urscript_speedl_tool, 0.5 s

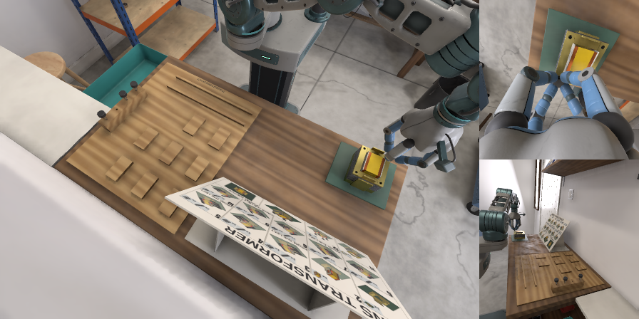R 405 518 261, 0 100 1, -53 -1 85, 14, tips 0 -17 157, 16 0 157, 0 16 157, -17 0 157. Base. Camera 617, 1 91 42, 100 -1 0

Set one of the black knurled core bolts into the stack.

speedl(in_tool([0.000, -0.001, 0.017, 0.00, 0.00, 0.00]), a=5)
rq_move(255)
set_thumb([0.000, 0.000, 0.000])
set_index([0.000, 0.000, 0.000])
set_middle([0.000, 0.000, 0.000])
set_ring([0.000, 0.000, 0.000])
set_base([0.000, 0.000, 0.000])
